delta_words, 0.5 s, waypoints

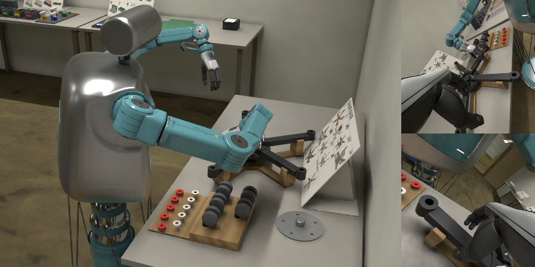R 121 847 1468, -1 100 1, -82 -1 57, 54, tips 15 12 125, 24 81 125, 6 81 126. L 52 698 1814, 0 100 0, -51 0 86, 55, tips 15 -12 125, 24 -82 126, 6 -82 126. Base. Camera 941, 1 46 89, 100 -2 0

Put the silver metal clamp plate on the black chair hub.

R right 65 up 27 near 76 cw 22 close 4t501503500i500498500m500498500 L right 0t500500500i500501500m500501500 B500500500
